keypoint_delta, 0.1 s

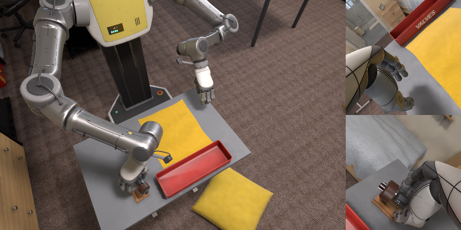R -164 812 224, 0 100 -1, -71 -1 -71, 36, tips 14 24 134, 25 77 135, 6 76 135, -11 77 131. L 100 814 621, 0 100 0, -35 0 94, 44, tips 14 -20 134, 25 -80 135, 6 -80 135, -11 -81 131. Base. Camera 891, -3 84 54, 100 4 0

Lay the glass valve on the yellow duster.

R517489531484500493516500505t500514497i499492498m500496499r500499500 L500500500503500492498501507t500491499i500505499m500503499r500501500 B500500500
